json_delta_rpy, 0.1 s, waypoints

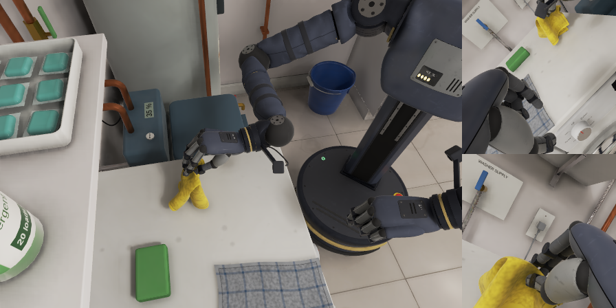R 644 -386 960, 59 -41 -69, 44 -56 71, 1, tips 17 37 124, 22 56 127, 4 52 128, -12 47 121, -27 49 109. L 551 -8 978, 10 -18 -98, -46 86 -21, 22, tips 15 -21 124, 15 -73 126, 6 -43 74, -10 -40 66, -22 -40 59. Camera 892 -103 1568, -46 -32 -83, -57 82 0

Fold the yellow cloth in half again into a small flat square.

{"right": {"position": {"x": -0.3, "y": 0.7, "z": 0.4}, "rotation": {"roll": 0.2, "pitch": 0.1, "yaw": 0.1}, "grip": 0.00, "thumb": {"thumb_x": 4.5, "thumb_y": 41.7, "thumb_z": -24.8}, "index": {"index_x": -3.7, "index_y": -31.4, "index_z": -15.7}, "middle": {"middle_x": 1.6, "middle_y": -16.8, "middle_z": -10.3}, "ring": {"ring_x": 0.1, "ring_y": 0.0, "ring_z": -0.3}, "little": {"little_x": 0.3, "little_y": 0.9, "little_z": 0.0}}, "left": {"position": {"x": 0.1, "y": 0.1, "z": -0.7}, "rotation": {"roll": 0.4, "pitch": -0.2, "yaw": -0.5}, "thumb": {"thumb_x": 0.1, "thumb_y": 0.3, "thumb_z": -0.1}, "index": {"index_x": 0.2, "index_y": -0.3, "index_z": -0.5}, "middle": {"middle_x": 0.0, "middle_y": 0.0, "middle_z": 0.2}, "little": {"little_x": 0.4, "little_y": -0.1, "little_z": -0.7}}}
